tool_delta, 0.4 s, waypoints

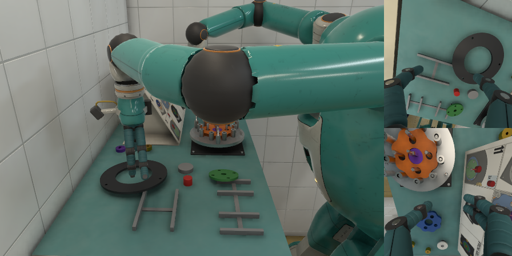R 12 341 1019, -1 100 0, -100 -1 -2, 60, tips 0 -39 146, 12 38 146, -12 37 147. L -129 332 609, 0 100 0, -23 0 97, 120, tips 0 58 145, 12 -55 147, -12 -104 128. Base. Camera 452, 0 39 92, 100 0 0

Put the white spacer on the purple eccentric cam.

R350478530499500494501t500500500i500500500m500500500 L500499500500500500499i500500500m500499499 B500500500
